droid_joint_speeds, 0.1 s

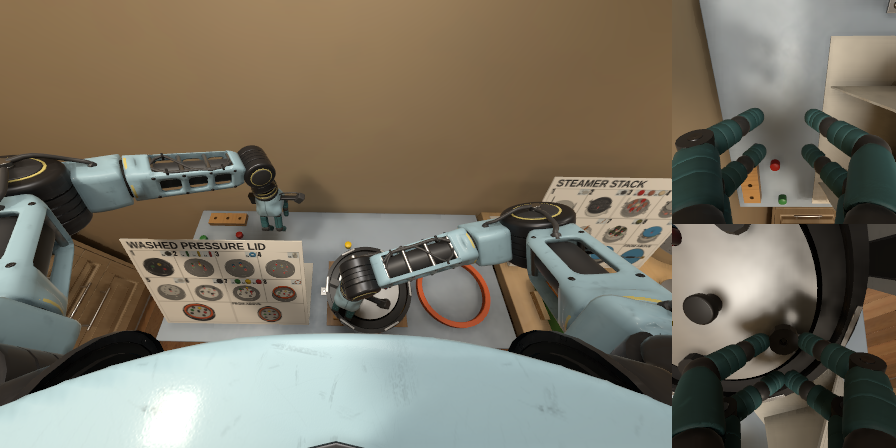R joints 59 26 -111 120 45 -74 -54, 246 -28 91, 3 7 -100, -93 37 0, 22, tips 18 -19 130, 19 19 130, -19 7 127, -19 -7 126. L joints 81 42 -107 98 79 -69 58, 459 170 157, 0 0 -100, -100 3 0, 34, tips 18 25 131, 19 -25 131, -19 -25 131, -19 25 131. Torso joints 907. Base. Head 0 60. Camera 120 0 730, 49 0 -87, 0 -100 0

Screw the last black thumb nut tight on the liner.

[0.40, -0.10, -0.33, 0.03, 0.33, 0.36, -1.74, 0.75, 0.000, 0.000, 0.000, 0.000, 0.000, 0.000, 0.000, 0.000, 0.000, 0.000, 0.000, 0.000, 0.00, 0.00, 0.00, 0.00, 0.00, 0.00, 0.00, 0.70, 0.000, 0.000, 0.000, 0.000, 0.000, 0.000, 0.000, 0.000, 0.000, 0.000, 0.000, 0.000, 0.000, 0.000, 0.000, 0.00, 0.00, 0.00]
